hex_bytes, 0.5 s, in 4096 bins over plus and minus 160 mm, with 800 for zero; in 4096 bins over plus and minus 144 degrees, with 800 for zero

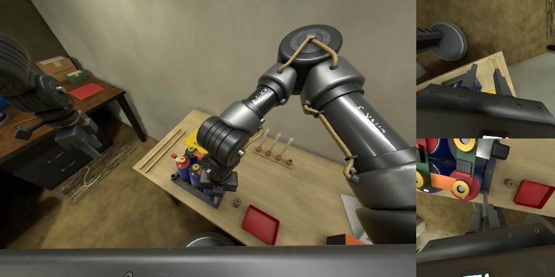R 32 504 178, 1 100 -1, 100 -1 -9, 13. L -374 377 272, 0 100 0, -39 0 92, 37. Base. Camera 675, 0 76 65, 100 0 0

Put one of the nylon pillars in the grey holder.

8017FA892800800800FEF800800800800800800A8E800800800
